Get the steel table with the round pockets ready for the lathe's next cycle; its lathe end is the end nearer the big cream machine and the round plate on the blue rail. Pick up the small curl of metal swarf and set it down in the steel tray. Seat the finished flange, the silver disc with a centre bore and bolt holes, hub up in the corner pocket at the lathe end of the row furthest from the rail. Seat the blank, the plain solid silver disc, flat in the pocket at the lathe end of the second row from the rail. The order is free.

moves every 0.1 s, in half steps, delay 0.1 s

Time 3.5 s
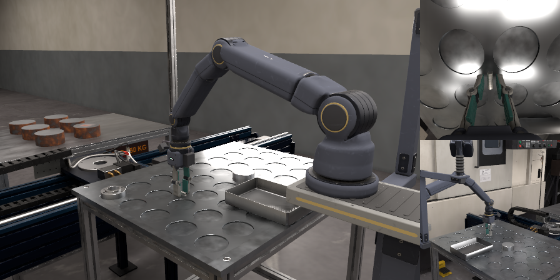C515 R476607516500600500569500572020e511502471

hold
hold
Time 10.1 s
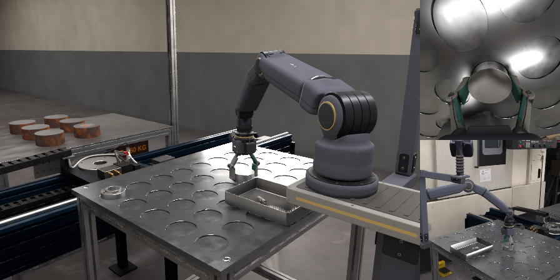C515 R528608550500600500591500541076e540510489

R500500500500500500490
hold
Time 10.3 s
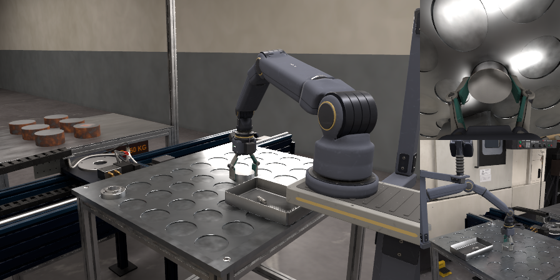C515 R528608550500600500591500541075e540510489

R500498500
R500492500
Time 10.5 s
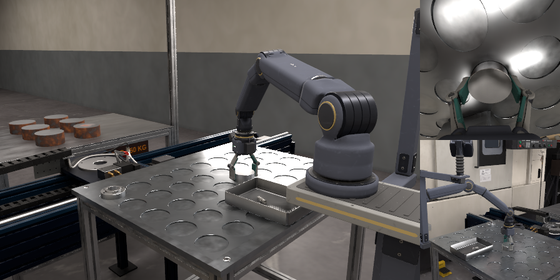C515 R528608550500600500591500541075e540510489

R500484500
R500468502
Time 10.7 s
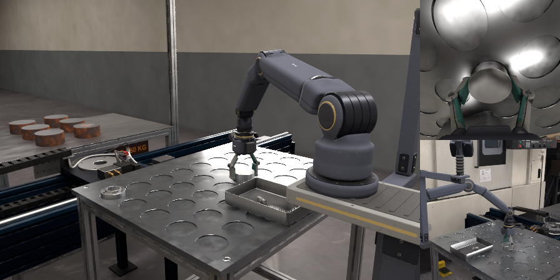C515 R528607550500600500591500541075e540510489

R500456500
R500452500
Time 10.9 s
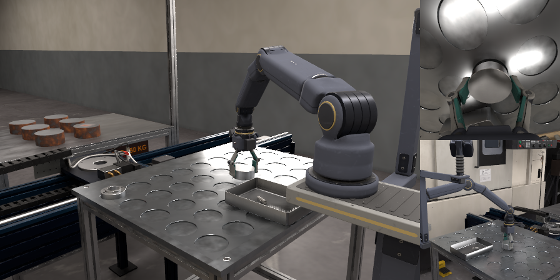C515 R528603550500600500591500541075e540508488

R500458500
R500476500
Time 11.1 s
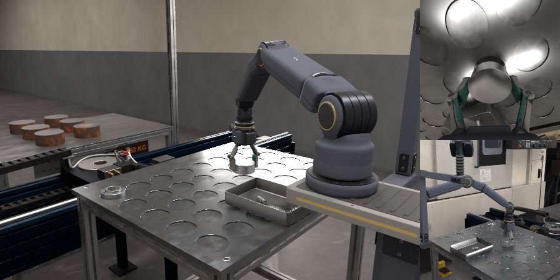C515 R528600550500600500591500541075e540504487

hold
R500498500
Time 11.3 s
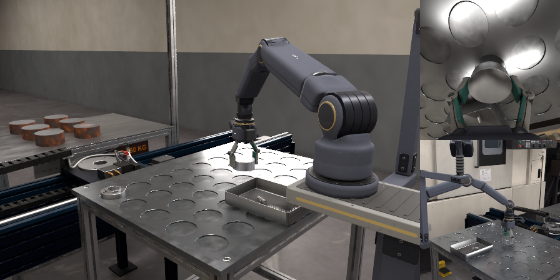C515 R528597550500600500591500541075e540502486

hold
R498496500
R488490492500498500500
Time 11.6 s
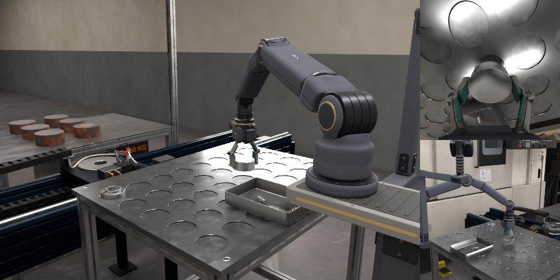C515 R528597550500600500591500541075e540502486

R472484484500496500500
R446484470502494500500
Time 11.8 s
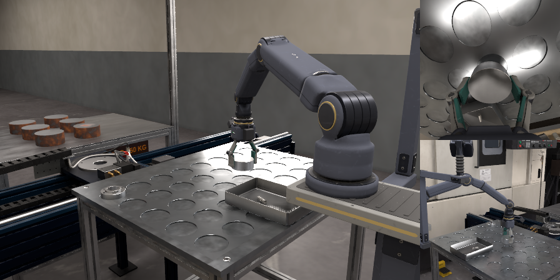C515 R526596549500600500591500542075e539502486

R424488457500492500500
R414492447500490500500
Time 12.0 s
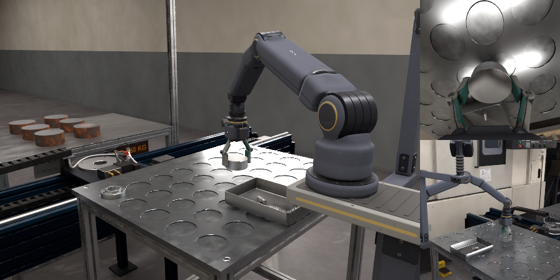C515 R519594545500600500590500544075e536499484

R414494447500490500500
R412496447498490500500
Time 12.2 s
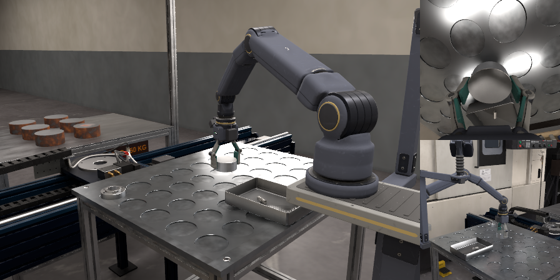C515 R509594539500600500588500548075e531496481

R412498449498490500500
R412498449500490502500
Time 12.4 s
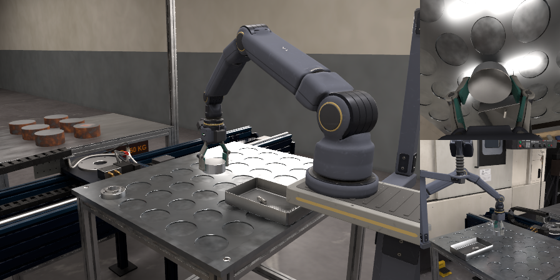C515 R499594533500600500586500551075e526495477

R412498449500490502500
R412498447500490500500
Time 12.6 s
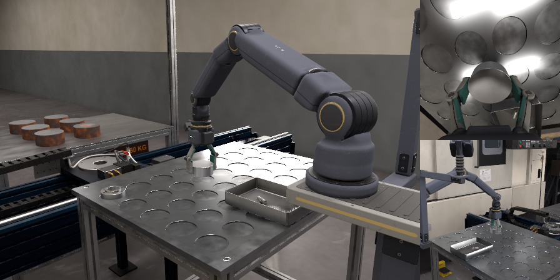C515 R490594527500600500584500554075e521495474

R412498447500490500500
R412498449500490500500
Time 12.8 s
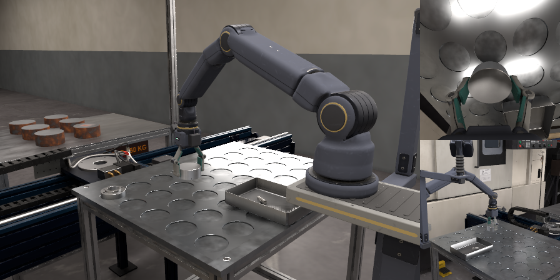C515 R480594521500600500582500557075e516495471

R414498449500490500500
R414498449500490502500
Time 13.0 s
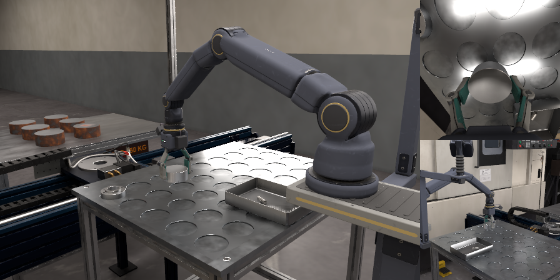C515 R470594515500600500580500561075e511497467

R418502451500490502500
R424506455500492500500
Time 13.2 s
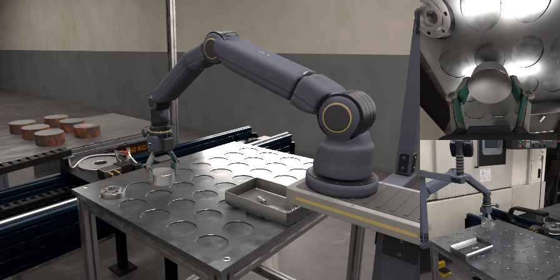C515 R460594510500600500577500564075e507499464

R432512459500492500500
R440518465500492502500
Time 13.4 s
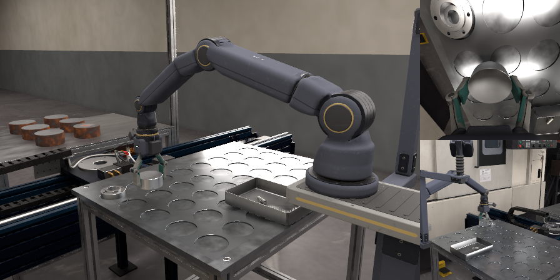C515 R452595505500600500575499566075e502503461

R452526472500494502500
R466532482500494500500
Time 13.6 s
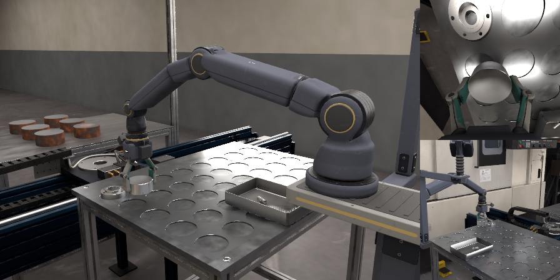C515 R446598501500600500573500568075e499507459

R480536488
R490534494500498502500
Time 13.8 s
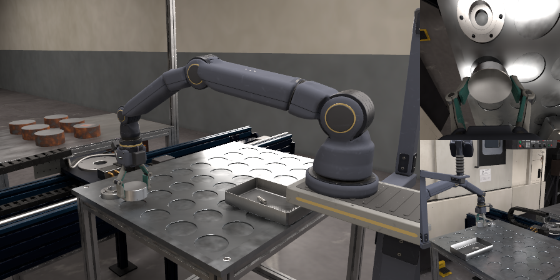C515 R443601499500600500572500569075e497512458

R496528498
R500518502
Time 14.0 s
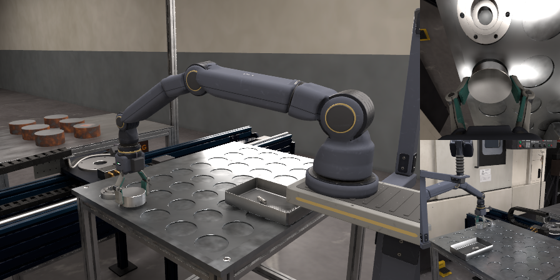C515 R442606498500600500571500570075e496516458

R500512502500500500521
R500506502
